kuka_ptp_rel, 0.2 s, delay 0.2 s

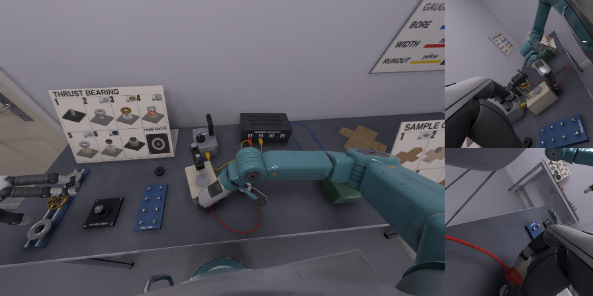R joints 60 34 -82 120 -116 54 154, 329 -2 43, 18 7 -98, -24 97 2, 21, tips 15 22 124, 15 72 125, 6 43 74. L joints -2 47 41 122 112 -98 -45, 311 338 219, 12 -32 -94, -32 88 -34, 96, tips 15 12 123, 21 -106 124, 4 -106 125. Torso joints 336. Base. Camera 136 -12 539, 65 -10 -75, -16 -99 0

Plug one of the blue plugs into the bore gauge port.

R: PTP_REL {A1 0.78, A2 2.92, A3 1.46, A4 3.00, A5 2.13, A6 0.87, A7 0.11}
R: GRIP(21.2)
